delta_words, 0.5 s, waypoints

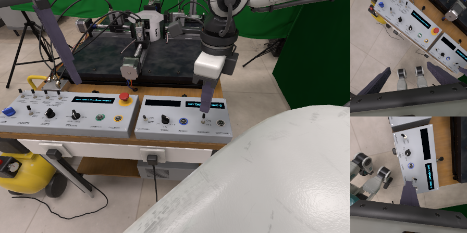R 81 332 330, 0 100 0, 40 0 92, 0. L -231 181 212, 0 100 0, 75 0 66, 128. Camera 1167, 0 75 66, 100 0 0

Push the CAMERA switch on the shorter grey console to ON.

R up 67 near 19 tipaway 0 open 40
